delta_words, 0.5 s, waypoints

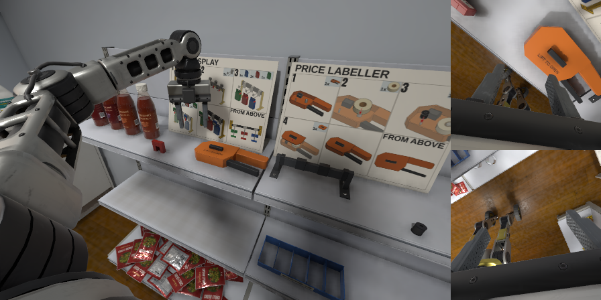R 518 133 -73, 0 100 0, 76 0 -65, 110. L -96 240 536, 0 100 2, 100 -1 7, 60. Base. Head 41 32. Camera 377, 0 53 85, 100 0 0

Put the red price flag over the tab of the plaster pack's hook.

R right 0 L left 144 down 66 away 55 tipnear 1 cw 29 tipleft 1 B500500500
